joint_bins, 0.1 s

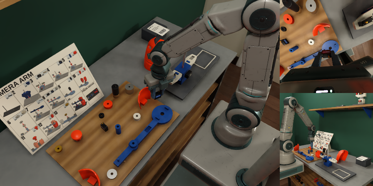R joints -10 6 3 133 1 40 36, 386 79 158, 0 2 -100, -41 -91 -2, 31. Torso joints 501. Base. Camera 50 613 946, 39 -49 -78, -78 -63 0

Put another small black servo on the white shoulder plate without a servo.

137 125 122 128 128 132 107 1 128 128 128 128
